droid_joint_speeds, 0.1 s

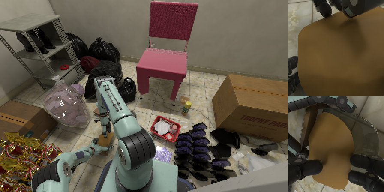R joints 43 69 -6 78 -11 61 4, 424 -437 85, -23 53 -82, 31 -76 -57, 42, tips 0 -33 158, 15 32 160, -15 31 161. L joints -43 107 -10 64 92 25 -58, 443 -367 28, -1 -59 -81, -100 4 -2, 133, tips 0 83 176, 15 -75 179, -15 -71 178. Torso joints 10. Camera -10 -76 1096, 17 -65 -74, -97 -26 0

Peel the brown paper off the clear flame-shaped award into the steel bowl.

[0.02, 0.00, 0.02, -0.05, -0.03, 0.15, -0.07, 0.72, 0.000, 0.000, 0.000, 0.000, 0.000, 0.000, 0.000, 0.000, 0.000, 0.00, 0.00, 0.00, 0.00, 0.00, 0.00, 0.00, 0.22, 0.000, 0.000, 0.000, 0.000, 0.000, 0.000, 0.000, 0.000, 0.000, 0.000]
